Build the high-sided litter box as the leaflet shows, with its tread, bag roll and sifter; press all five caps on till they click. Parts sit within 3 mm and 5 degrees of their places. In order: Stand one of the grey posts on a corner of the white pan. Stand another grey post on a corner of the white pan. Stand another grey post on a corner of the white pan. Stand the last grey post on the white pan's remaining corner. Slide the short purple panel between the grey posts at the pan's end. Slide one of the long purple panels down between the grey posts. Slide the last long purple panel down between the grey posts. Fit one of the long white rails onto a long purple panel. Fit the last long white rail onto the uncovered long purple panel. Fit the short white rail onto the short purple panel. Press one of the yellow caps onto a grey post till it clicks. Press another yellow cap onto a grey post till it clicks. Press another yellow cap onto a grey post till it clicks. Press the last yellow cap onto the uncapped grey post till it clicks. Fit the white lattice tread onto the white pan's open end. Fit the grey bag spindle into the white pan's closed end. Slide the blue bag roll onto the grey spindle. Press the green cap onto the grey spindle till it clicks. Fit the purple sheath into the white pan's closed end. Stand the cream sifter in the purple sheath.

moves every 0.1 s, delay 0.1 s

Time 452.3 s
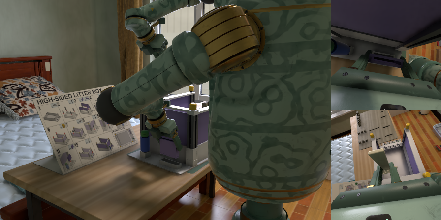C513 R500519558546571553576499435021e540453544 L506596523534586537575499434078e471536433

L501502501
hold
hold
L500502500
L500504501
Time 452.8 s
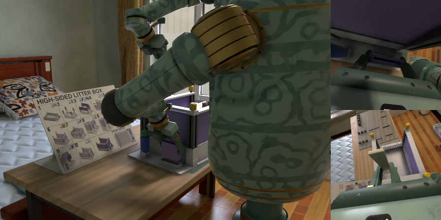C513 R500519558546571553576499435021e540453544 L507598524533586538575500434078e472537434

L500505501
L500505500
L500504499
L499504499
L499503499
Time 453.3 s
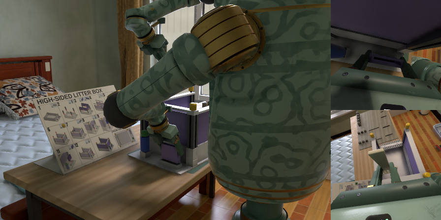C513 R500519558546571553576499435021e540453544 L507601525533586538575500434078e474538435

hold
hold
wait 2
L501500499
hold
L500501499
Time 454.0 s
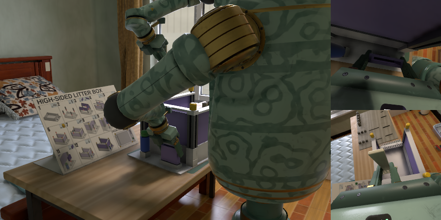C513 R500519558546571553576499435021e540453544 L507602524533586538575500434078e474539434

L500501499
L500502500
L500502500
L500499500
hold
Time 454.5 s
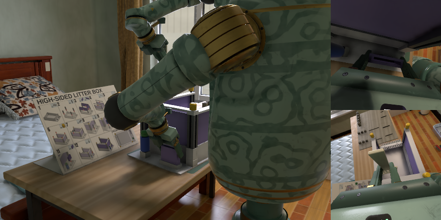C513 R500519558546571553576499435021e540453544 L507603524533586538575500434078e474539434

hold
L501500499
hold
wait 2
L500499499
L501499499
